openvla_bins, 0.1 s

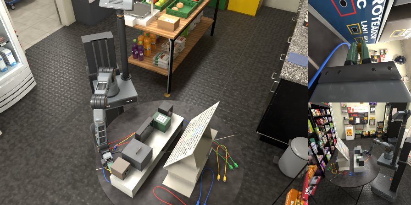R -269 436 1642, 47 68 -57, 5 -66 -75, 12. Base. Camera 1535, 1 -70 -72

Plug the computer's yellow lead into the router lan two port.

129 128 128 128 128 128 0 128 128 128
